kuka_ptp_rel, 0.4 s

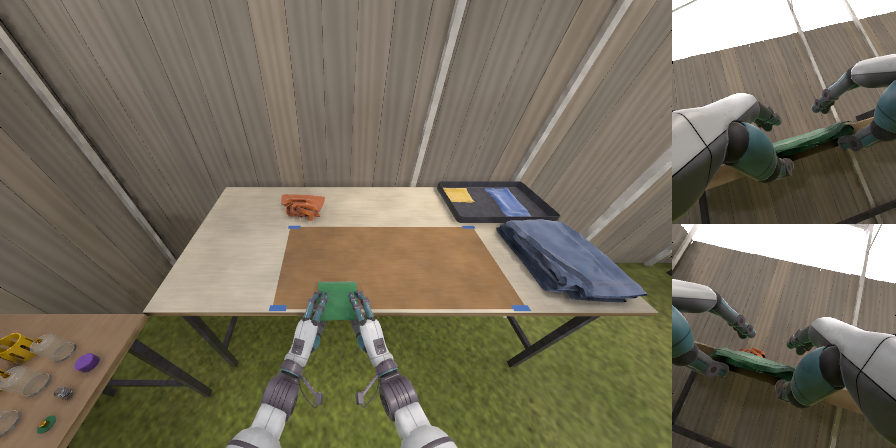R joints -16 12 -16 103 5 18 12, 480 -62 784, 76 39 -52, 56 0 83, 70, tips 22 52 151, 31 141 149, 6 143 153. L joints -16 8 -14 103 -5 17 19, 480 45 783, 76 -39 -52, -56 0 -83, 72, tips 21 -49 153, 31 -140 150, 6 -143 153. Torso joints 564. Base. Head 0 42. Camera 118 0 1551, 74 0 -67, 0 -100 0

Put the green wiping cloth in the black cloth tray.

R: PTP_REL {A1 -0.84, A2 0.09, A3 0.18, A4 1.82, A5 0.00, A6 -1.01, A7 -0.14}
R: GRIP(68.8)
R: SET_thumb({thumb_x -0.3, thumb_y 0.7, thumb_z -0.6})
L: PTP_REL {A1 -0.83, A2 0.20, A3 -0.01, A4 1.91, A5 0.01, A6 -1.08, A7 -0.05}
L: GRIP(73.2)
L: SET_thumb({thumb_x 0.1, thumb_y 1.2, thumb_z 0.0})
